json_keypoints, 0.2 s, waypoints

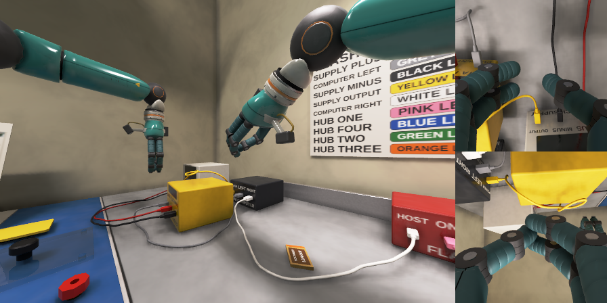R 479 247 194, 28 74 -61, -93 36 0, 0, tips 0 -3 144, 12 3 145, -12 3 146. L 428 531 136, -1 -1 -100, 38 92 -1, 21, tips 0 19 145, 12 -18 146, -12 -18 146. Base. Head 36 0. Camera 172 53 187, 81 59 0, 59 -81 0
{"right": {"points": [444.8, 158.4, 267.1, 488.1, 243.4, 193.6, 469.4, 250.7, 193.7], "thumb": [0.0, -3.1, 144.1], "index": [11.5, 2.9, 145.2], "middle": [-11.5, 2.6, 146.0]}, "left": {"points": [428.6, 532.3, 256.3, 435.8, 549.7, 136.1, 420.2, 512.3, 136.6], "thumb": [0.0, 19.4, 145.3], "index": [11.5, -18.1, 146.3], "middle": [-11.5, -18.4, 146.4]}, "base": [0.0, 0.0, 0.000], "head": [0.629, 0.000]}

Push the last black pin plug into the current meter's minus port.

{"right": {"points": [435.5, 120.6, 287.6, 481.9, 198.1, 208.0, 463.8, 206.6, 208.2], "thumb": [0.0, 6.2, 139.3], "index": [11.5, -3.3, 142.4], "middle": [-11.5, -6.2, 141.8]}, "left": {"points": [455.8, 559.5, 251.3, 462.7, 578.7, 131.3, 448.1, 540.8, 131.3], "thumb": [0.0, 20.1, 145.0], "index": [11.5, -18.2, 146.3], "middle": [-11.5, -18.5, 146.3]}, "base": [-0.1, 0.1, 0.000], "head": [0.627, 0.000]}
